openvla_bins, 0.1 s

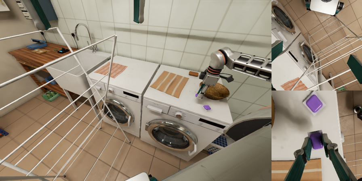R 428 30 690, 0 74 67, -42 61 -68, 26. L -68 -115 181, 0 74 67, -94 24 -26, 144. Camera 575, 0 -74 -67

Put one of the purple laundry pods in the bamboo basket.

142 122 135 130 126 124 41 128 128 128 128 128 128 255
